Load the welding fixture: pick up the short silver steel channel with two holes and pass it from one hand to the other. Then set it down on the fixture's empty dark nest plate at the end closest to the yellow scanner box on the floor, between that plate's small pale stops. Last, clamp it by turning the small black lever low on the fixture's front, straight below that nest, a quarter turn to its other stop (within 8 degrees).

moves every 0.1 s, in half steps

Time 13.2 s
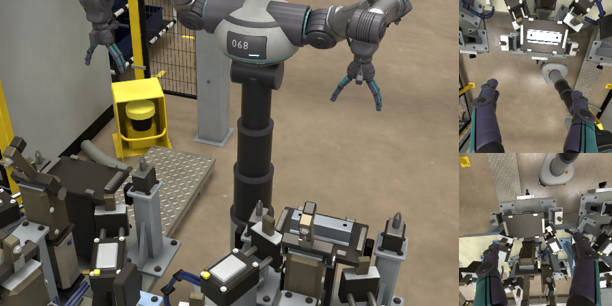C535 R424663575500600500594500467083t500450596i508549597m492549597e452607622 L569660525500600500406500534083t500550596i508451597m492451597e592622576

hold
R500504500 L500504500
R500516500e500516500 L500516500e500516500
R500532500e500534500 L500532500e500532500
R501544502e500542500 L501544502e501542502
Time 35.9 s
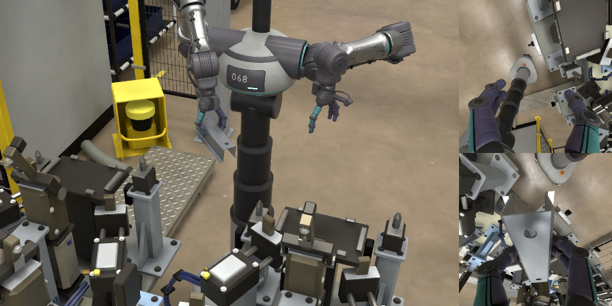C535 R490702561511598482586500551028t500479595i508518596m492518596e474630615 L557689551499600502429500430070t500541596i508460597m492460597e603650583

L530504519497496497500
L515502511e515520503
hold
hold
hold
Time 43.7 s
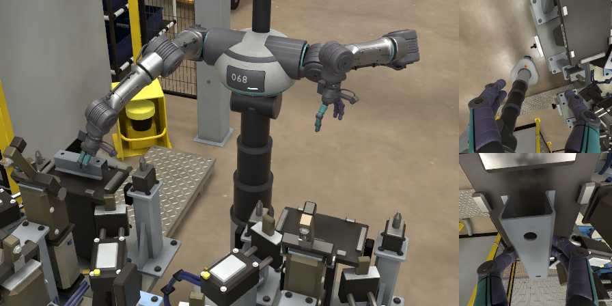C535 R407727560464593512467499406028t500478595i508518596m492518596e458665591 L561690553500600500430500429070t500541596i508460597m492460597e607655584

R500508500
R501508502
R501508502
R501506502
R500504500
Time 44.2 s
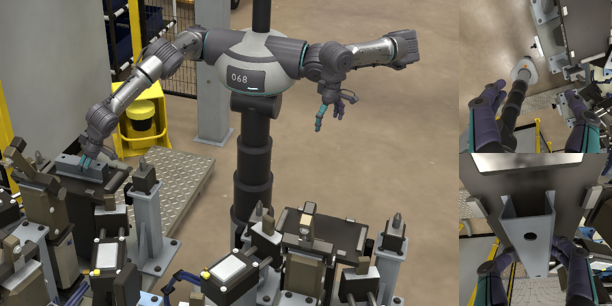C535 R407730560464593512467499406028t500478595i508518596m492518596e458667591 L561690553500600500430500429070t500541596i508460597m492460597e607655584

R502504499
R502504499
R500504500
R498504501
R500504500
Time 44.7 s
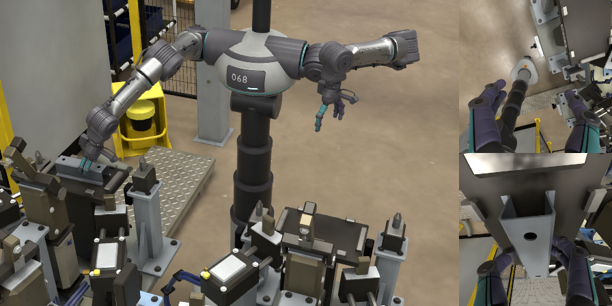C535 R407732560464593512467499406028t500478595i508518596m492518596e458668591 L561690553500600500430500429070t500541596i508460597m492460597e607655584

R500504500
hold
R501500502
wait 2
R500502500t500524491i500479492m500479491
Rt500502500i500498500m500498500
Rt500499500i500501500m500501500
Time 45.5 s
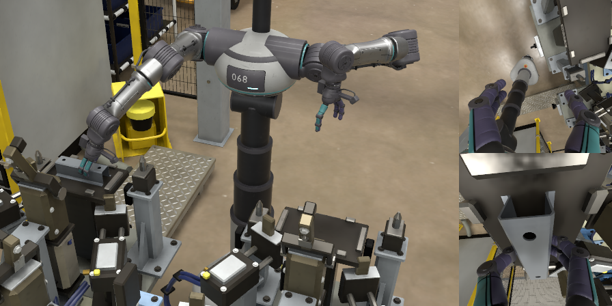C535 R408732559464593511467499406031t500476596i508518596m492518597e458669591 L561690553500600500430500429070t500541596i508460597m492460597e607655584

hold
Ri500501500m500501500
Rt500500499
Rt500497500i500504500m500504500
Rt500492500i500511500m500511500
Rt500488500i500513500m500513500
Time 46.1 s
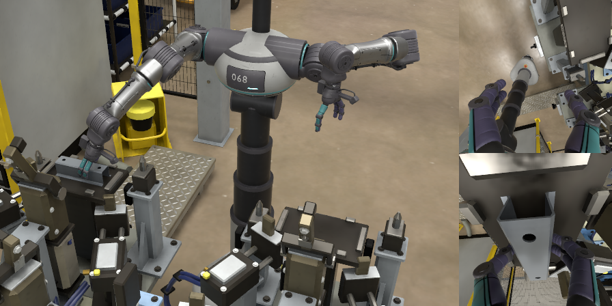C535 R408732560464593512467499406043t500471596i508525597m492525597e458669591 L561690553500600500430500429070t500541596i508460597m492460597e607655584

Rt500488500i500514500m500514500
Rt500489500i500512500m500512500
Rt500494501
Rt500498501
hold
Rt500501500
hold
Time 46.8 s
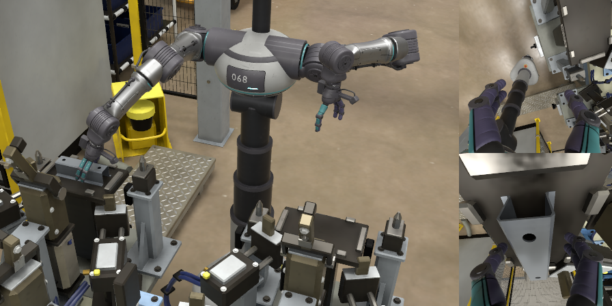C535 R408732560464593512467499406067t500460596i508539597m492539597e458669591 L561690553500600500430500429070t500541596i508460597m492460597e607655584

hold
hold
R506482500
R511466498
R515450495
R516442497
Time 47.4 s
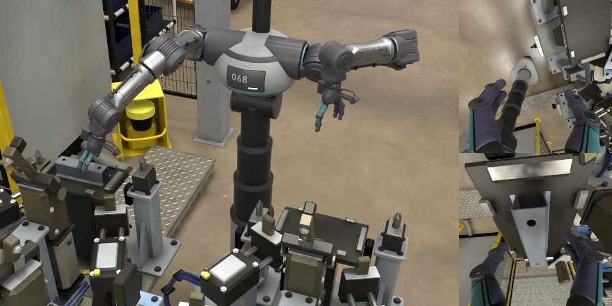C535 R410724559464593512467499406068t500460596i508539597m492539597e460664591 L561690553500600500430500429070t500541596i508460597m492460597e607655584

R512448505500494497500
R507462515502486493500
R504474536502478487500
R504480557503474485500
R504484575504472483500
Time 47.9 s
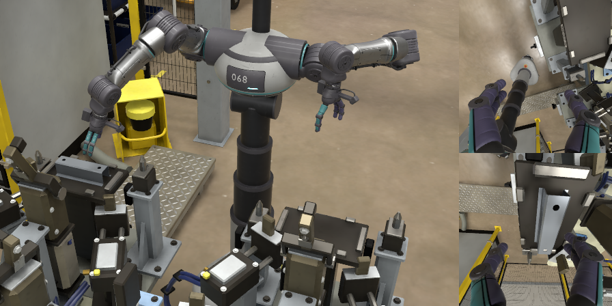C535 R412716568472596508484503401068t500460596i508539597m492539597e461651597 L561690553500600500430500429070t500541596i508460597m492460597e607655584

R506488587504470483500
R507492591503472482500
R508494588503472485500
R507498576501472486500
R505502561499472490500
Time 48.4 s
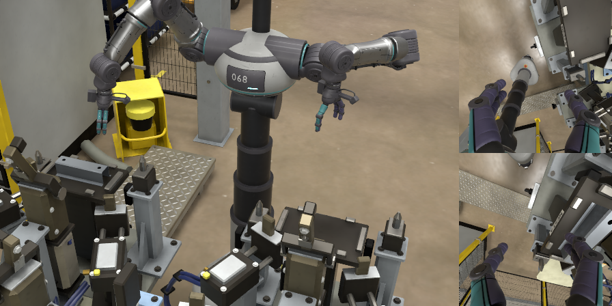C535 R414714591485599503513505401068t500460596i508539597m492539597e455636613 L561690553500600500430500429070t500541596i508460597m492460597e607655584

R503514553495470497500
R501528547487470503500
R501542544484472506500
R501552544485472505500
R500562540485472505500
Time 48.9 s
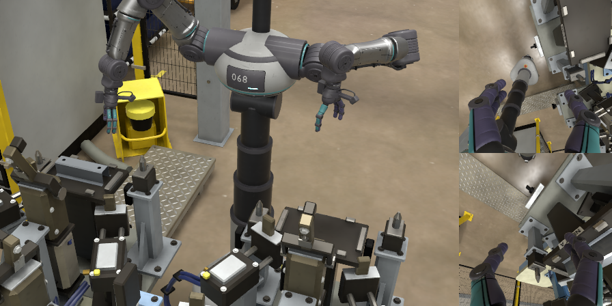C535 R414725603483598486540494408068t500460596i508539597m492539597e445634625 L561690553500600500430500429070t500541596i508460597m492460597e607655584

R500572537485472507500
R502574536485470507500
R503570534484470506500
R505562533484472506500
R506556529484472506500
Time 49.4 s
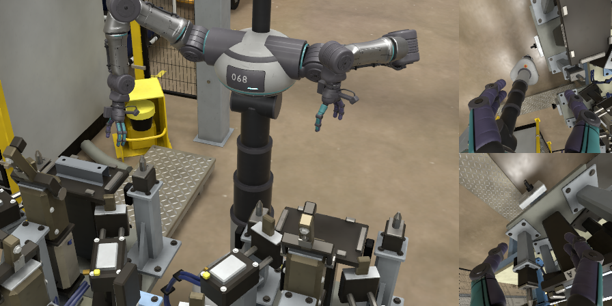C535 R415744612484593467564485425068t500460596i508539597m492539597e428648635 L561690553500600500430500429070t500541596i508460597m492460597e607655584

R504546526484474509500e458554555
R504536526484478512500
R507528523479486515500
R508524522476490518500
R510522521474492519500
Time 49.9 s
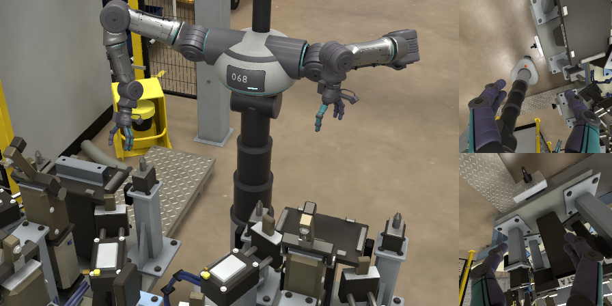C535 R417752618478582447578482440068t500460596i508539597m492539597e419661648 L561690553500600500430500429070t500541596i508460597m492460597e607655584

R509522519474494519500
R507522520476494521500
R510520521474494522500
R510520518473494521500
R510520518474494519500
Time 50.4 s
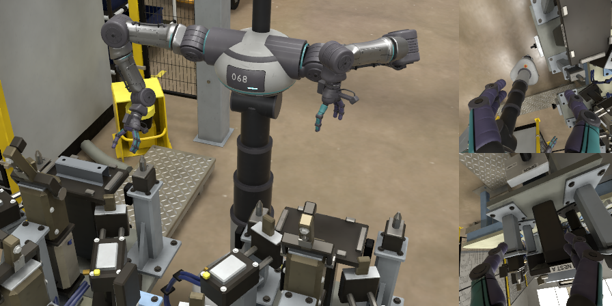C535 R419758623468561428584484449068t500460596i508539597m492539597e418677659 L561690553500600500430500429070t500541596i508460597m492460597e607655584

R510518518474492519500
R510516515476492521500
R510514512476494521500
R512514511474494519500
R512512511474494519500
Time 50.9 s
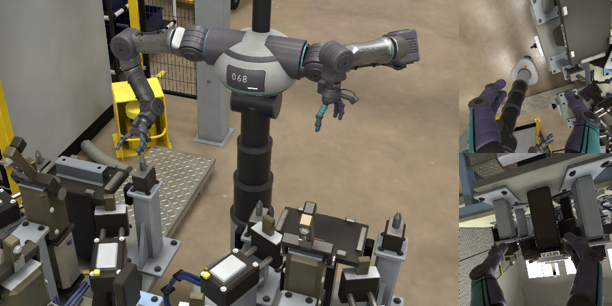C535 R422762626464535414590489458068t500460596i508539597m492539597e422692669 L561690553500600500430500429070t500541596i508460597m492460597e607655584

R512512508474494522500
R512510505474492522500
R514508504474492519500
R513506502477494517500
R511504501481496514500
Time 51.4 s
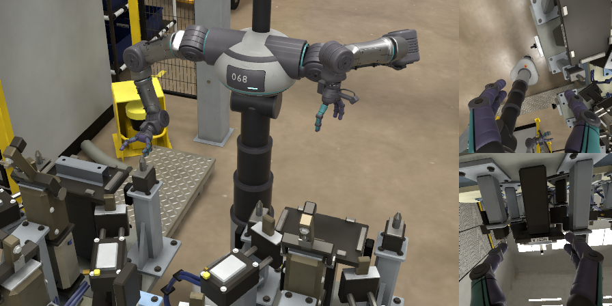C535 R426764627465508407594497465068t500460596i508539597m492539597e429706675 L561690553500600500430500429070t500541596i508460597m492460597e607655584

R508502501486496512500
R506502500491496508500
R503500500495498504500
hold
hold
hold
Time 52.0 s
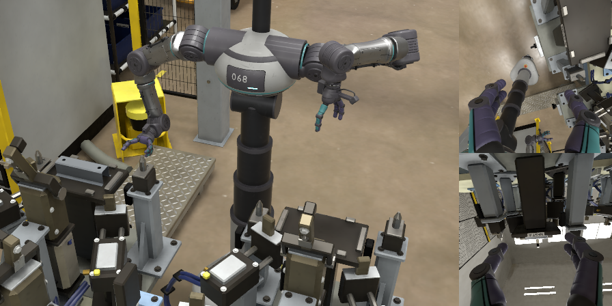C535 R427764627467500406594500467068t500460596i508539597m492539597e432710676 L561690553500600500430500429070t500541596i508460597m492460597e607655584

R500502500e498504494 L500502500
R500508500e498510494 L500508500e500508500
R499516498e499518498 L500516500e500518500
R500526500e500528500 L500524500e500526500
R500534500e500536500 L500532500e500534500
